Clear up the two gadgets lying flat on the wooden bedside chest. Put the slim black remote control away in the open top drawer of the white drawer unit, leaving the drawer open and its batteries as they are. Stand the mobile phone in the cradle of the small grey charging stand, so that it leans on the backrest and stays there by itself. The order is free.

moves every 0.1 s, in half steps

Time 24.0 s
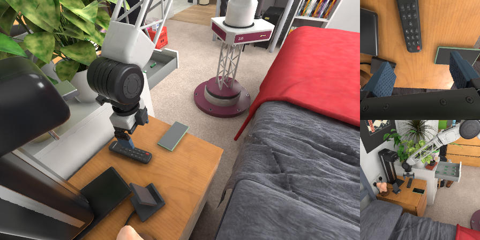C548 R459607331500600499531500595094e525462439

R465552497498516499500
R472540496500512500500
R480530498500508500500
R489516499
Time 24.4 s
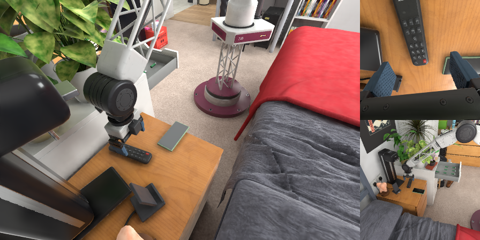C548 R453615331501600499539500592094e520470437

hold
R500500500
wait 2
R497506501499500502480
R493512501
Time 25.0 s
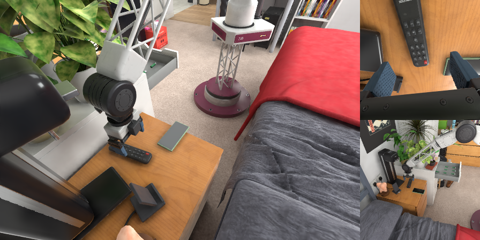C548 R453615331500600499538501592094e520471437

R488520501
R486526501
R484536505
R482542504
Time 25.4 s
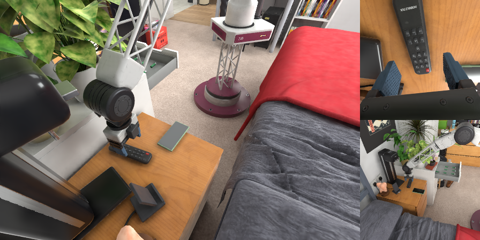C548 R450621331500600499538501592074e517475436

R485546503
R488548505
R491542504
R496534500
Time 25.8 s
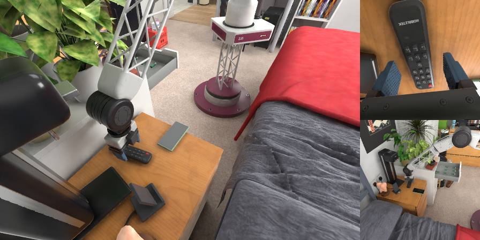C548 R448630332500600499538501592074e515482435

R500526500
R501518498
hold
R500502500
